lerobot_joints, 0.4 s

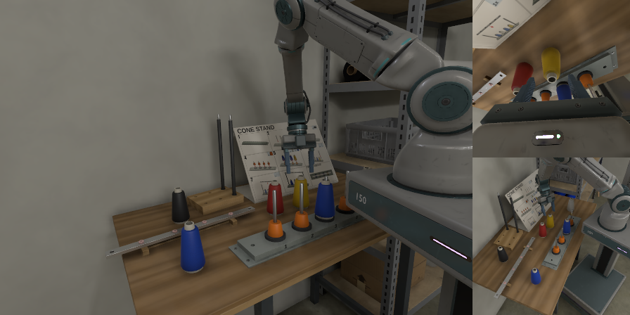R joints 49 48 -40 111 42 56 -13, 162 -401 131, 6 30 -95, -98 20 0, 68. Torso joints 613. Base. Camera 534 409 392, -18 -96 -23, -98 20 -5
{"j1.pos": 48.6, "j2.pos": 47.7, "j3.pos": -39.8, "j4.pos": 111.1, "j5.pos": 41.9, "j6.pos": 56.4, "j7.pos": -12.8, "grip.pos": 61, "t1.pos": 613.4, "forward.pos": 0.0, "left.pos": 0.0, "turn_left.pos": 0.0}

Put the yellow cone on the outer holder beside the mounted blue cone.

{"j1.pos": 49.9, "j2.pos": 50.9, "j3.pos": -36.5, "j4.pos": 113.0, "j5.pos": 45.4, "j6.pos": 51.5, "j7.pos": -15.3, "grip.pos": 61, "t1.pos": 613.5, "forward.pos": 0.1, "left.pos": 0.0, "turn_left.pos": 0.0}
